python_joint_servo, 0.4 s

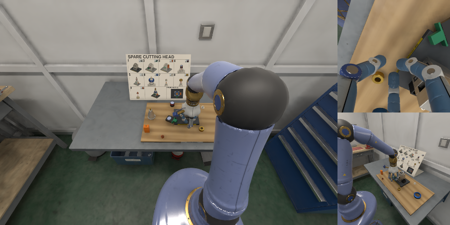R joints -16 11 -15 117 4 52 3, 436 18 85, 0 0 -100, 100 -6 0, 18, tips 0 -22 151, 12 7 147, -13 8 147. Torso joints 505. Base. Camera 18 147 647, 66 -3 -75, -5 -100 0
arm.servo_j([-0.278, 0.198, -0.255, 2.047, 0.063, 0.904, 0.046])
arm.gripper.move(0.018)
arm.move_thumb(0.000, -0.022, 0.151)
arm.move_index(0.012, 0.007, 0.147)
arm.move_middle(-0.013, 0.008, 0.147)
torso.move(0.505)
base.move(0.000, 0.000, 0.000)

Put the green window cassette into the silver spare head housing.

arm.servo_j([-0.326, 0.203, -0.219, 2.024, -0.009, 0.924, 0.012])
arm.gripper.move(0.028)
arm.move_thumb(0.000, -0.025, 0.146)
arm.move_index(0.021, 0.012, 0.147)
arm.move_middle(-0.021, 0.012, 0.146)
